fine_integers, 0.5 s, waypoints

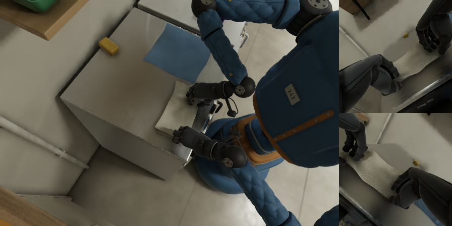R 408 -183 873, 8 -7 -99, 79 -60 11, 15, tips 17 30 123, 25 61 125, 6 62 124, -14 61 121. L 503 -59 875, 12 -26 -96, -66 70 -27, 16, tips 17 -33 123, 25 -64 124, 6 -65 124, -14 -62 121. Camera 694 107 1618, -21 -34 -92, -94 32 9
40761,-18347,87299,27270,13555,691,1509,1708,2998,12346,2480,6129,12463,560,6185,12442,-1387,6143,12073,50322,-5891,87531,-11167,28851,-4551,1583,1733,-3252,12266,2510,-6439,12414,560,-6530,12412,-1394,-6230,12119

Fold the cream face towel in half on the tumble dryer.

41288,-18710,87368,27273,13560,670,0,2059,6283,11041,2320,4136,11745,560,5252,12059,-1347,5499,12078,50643,-6251,87709,-11168,28848,-4545,212,1667,-3840,12364,2483,-5664,12467,560,-5544,12496,-1259,-5247,12123
